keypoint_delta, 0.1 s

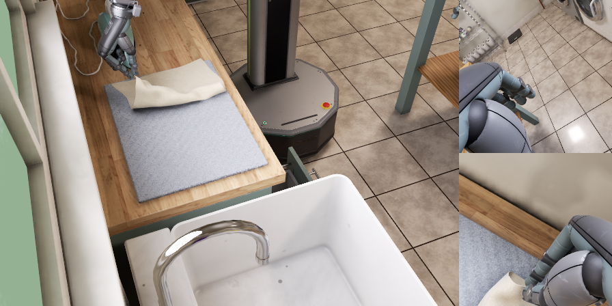R -310 884 1139, 34 94 -8, -87 28 -40, 0, tips 18 46 149, 20 61 149, 7 54 74, -12 51 67, -26 50 61. L 705 873 1314, 0 100 0, -34 0 94, 114, tips 18 13 147, 25 -124 148, 5 -124 149, -15 -125 145, -33 -123 122. Camera 1879, -2 73 68, 100 3 0

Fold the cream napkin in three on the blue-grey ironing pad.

R514481487492504499492502499t502513496i502489497m500500500r500500500l501500500 L500500500500500500500500500
